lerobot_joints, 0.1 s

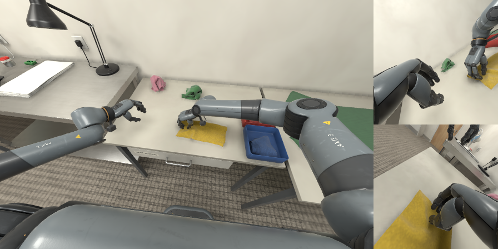R joints 75 31 -92 79 105 -32 -32, 574 63 817, 1 1 -100, 13 99 1, 14, tips 17 32 123, 25 61 124, 6 62 124, -13 40 67. L joints -14 86 -17 124 34 -6 49, 523 282 953, 32 -33 -89, -85 30 -43, 31, tips 16 -23 124, 26 -70 125, 6 -71 125, -15 -71 121. Torso joints 671. Base. Head 6 52. Camera 123 8 1419, 61 6 -79, 10 -99 0
{"right_j1.pos": 75.4, "right_j2.pos": 31.1, "right_j3.pos": -92.3, "right_j4.pos": 79.5, "right_j5.pos": 104.6, "right_j6.pos": -31.7, "right_j7.pos": -32.0, "right_grip.pos": 14, "right_thumb_x.pos": 16.9, "right_thumb_y.pos": 31.7, "right_thumb_z.pos": 122.9, "right_index_x.pos": 24.8, "right_index_y.pos": 61.2, "right_index_z.pos": 123.8, "right_middle_x.pos": 5.6, "right_middle_y.pos": 62.3, "right_middle_z.pos": 124.1, "right_ring_x.pos": -13.1, "right_ring_y.pos": 40.1, "right_ring_z.pos": 66.6, "left_j1.pos": -13.6, "left_j2.pos": 85.6, "left_j3.pos": -16.6, "left_j4.pos": 124.1, "left_j5.pos": 33.9, "left_j6.pos": -6.3, "left_j7.pos": 48.9, "left_grip.pos": 32, "left_thumb_x.pos": 16.4, "left_thumb_y.pos": -23.3, "left_thumb_z.pos": 123.7, "left_index_x.pos": 25.6, "left_index_y.pos": -70.3, "left_index_z.pos": 124.5, "left_middle_x.pos": 5.6, "left_middle_y.pos": -70.8, "left_middle_z.pos": 124.6, "left_ring_x.pos": -14.7, "left_ring_y.pos": -71.0, "left_ring_z.pos": 120.9, "t1.pos": 670.7, "forward.pos": 0.0, "left.pos": 0.0, "turn_left.pos": 0.0, "pan.pos": 6.0, "tilt.pos": 52.0}

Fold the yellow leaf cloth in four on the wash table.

{"right_j1.pos": 75.0, "right_j2.pos": 30.7, "right_j3.pos": -92.4, "right_j4.pos": 78.8, "right_j5.pos": 104.7, "right_j6.pos": -31.9, "right_j7.pos": -32.4, "right_grip.pos": 0, "right_thumb_x.pos": 18.9, "right_thumb_y.pos": 49.7, "right_thumb_z.pos": 116.8, "right_index_x.pos": 24.3, "right_index_y.pos": 54.7, "right_index_z.pos": 121.3, "right_middle_x.pos": 5.6, "right_middle_y.pos": 54.3, "right_middle_z.pos": 120.5, "right_ring_x.pos": -13.1, "right_ring_y.pos": 40.1, "right_ring_z.pos": 64.6, "left_j1.pos": -13.2, "left_j2.pos": 85.7, "left_j3.pos": -17.0, "left_j4.pos": 124.0, "left_j5.pos": 34.1, "left_j6.pos": -6.3, "left_j7.pos": 48.9, "left_grip.pos": 32, "left_thumb_x.pos": 16.5, "left_thumb_y.pos": -23.4, "left_thumb_z.pos": 123.7, "left_index_x.pos": 25.3, "left_index_y.pos": -69.6, "left_index_z.pos": 124.5, "left_middle_x.pos": 5.6, "left_middle_y.pos": -70.6, "left_middle_z.pos": 124.6, "left_ring_x.pos": -14.5, "left_ring_y.pos": -70.5, "left_ring_z.pos": 120.9, "t1.pos": 670.4, "forward.pos": 0.0, "left.pos": 0.0, "turn_left.pos": 0.0, "pan.pos": 5.9, "tilt.pos": 52.0}
